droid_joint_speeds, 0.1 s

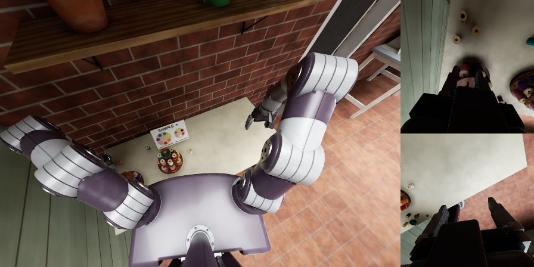R joints 25 15 27 103 0 36 -25, 386 -339 1132, 0 0 -100, 0 -100 0, 94. L joints 52 42 35 88 0 15 -26, 290 482 947, 0 0 -100, 43 -90 0, 40. Torso joints 882. Base. Camera 9 -5 1742, 51 -5 -86, -10 -100 0

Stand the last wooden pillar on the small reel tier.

[0.00, -0.01, 0.00, 0.01, 0.00, 0.00, -0.01, 0.00, -0.11, 0.65, -0.44, -0.84, -0.20, 0.59, 0.60, 0.57, 0.000, 0.000, 0.000, 0.00]
